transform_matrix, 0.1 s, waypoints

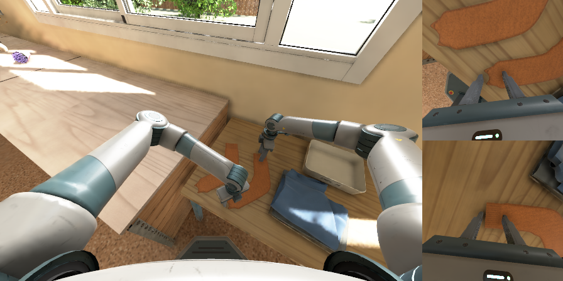R 629 -303 20, -4 0 -100, -98 17 4, 56. L 361 -93 19, 2 -3 -100, 42 -91 3, 56. Base. Head 0 49. Camera 134 -2 728, 66 0 -75, 0 -100 0
right matrix: -0.174 -0.984 -0.036 0.629 -0.985 0.174 0.002 -0.303 0.004 0.036 -0.999 0.020; gripper: 0.056
left matrix: 0.907 0.421 0.018 0.361 0.421 -0.907 -0.027 -0.093 0.004 0.032 -0.999 0.019; gripper: 0.056
base: 0.000 0.000 0.000
head: 0.001 0.851

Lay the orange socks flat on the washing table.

right matrix: -0.174 -0.984 -0.033 0.629 -0.985 0.174 0.002 -0.304 0.004 0.033 -0.999 0.012
left matrix: 0.907 0.421 0.018 0.361 0.422 -0.906 -0.029 -0.094 0.004 0.034 -0.999 0.011
base: 0.000 0.001 0.002
head: -0.006 0.850
